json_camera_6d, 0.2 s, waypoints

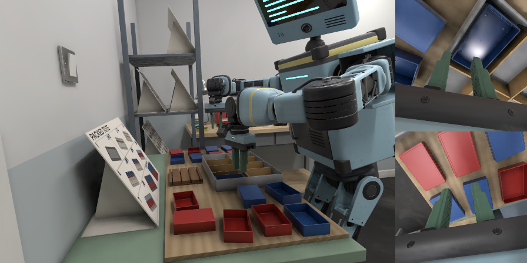R 98 -27 1188, 5 99 16, -100 4 5, 29. L 144 123 792, 4 99 16, -46 -12 88, 30. Base. Camera 344, -5 -99 -16
{"right": {"position": [0.098, -0.027, 1.188], "rotation": [-0.046, 0.164, -0.985, -0.998, 0.045, 0.054], "gripper": 0.029}, "left": {"position": [0.144, 0.123, 0.792], "rotation": [-0.888, 0.113, -0.445, -0.457, -0.124, 0.881], "gripper": 0.030}, "base": [0.000, 0.000, 0.000]}

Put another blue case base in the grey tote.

{"right": {"position": [0.098, -0.027, 1.188], "rotation": [-0.046, 0.165, -0.985, -0.998, 0.045, 0.054], "gripper": 0.029}, "left": {"position": [0.158, 0.126, 0.782], "rotation": [-0.809, 0.135, -0.573, -0.587, -0.107, 0.803], "gripper": 0.030}, "base": [0.000, 0.000, 0.000]}
